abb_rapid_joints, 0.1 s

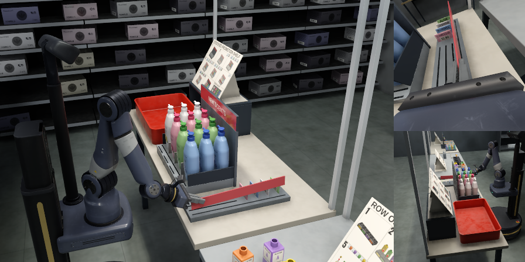R joints 47 24 128 115 48 -151, 433 -177 864, 90 3 -44, 3 -100 0, 3. Torso joints 372. Base. Camera 19 -1450 1799, 27 86 -43, 95 -30 -1
MoveAbsJ [46.8,23.7,128.0,115.0,48.1,-151.3], vmax, fine, tool0;
g_MoveTo 3.4;
Set_torso [371.8];
Set_base [0.0,0.0,0.0];

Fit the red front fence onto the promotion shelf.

MoveAbsJ [51.0,18.6,127.9,107.8,54.0,-145.6], vmax, fine, tool0;
g_MoveTo 0.1;
Set_base [0.0,-0.1,0.0];
